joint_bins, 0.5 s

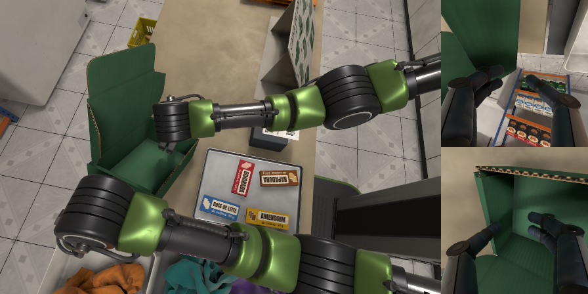R joints -21 54 38 -34 -94 -62, 759 -21 86, 24 12 -96, 5 99 14, 39, tips 0 -29 146, 12 28 147, -12 28 147. L joints -1 51 62 -20 -83 -91, 841 199 209, 42 -36 -83, 23 93 -28, 33, tips 0 26 146, 12 -24 147, -12 -25 147. Torso joints 588. Base. Camera 590 201 727, 3 -34 -94, -97 -24 5

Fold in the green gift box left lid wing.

128 128 129 128 128 128 82 128 128 128 128 128 128 128 128 128 128 128 128 128 128 128 67 128 128 128 128 128 128 128 128 128 128 128 128 128
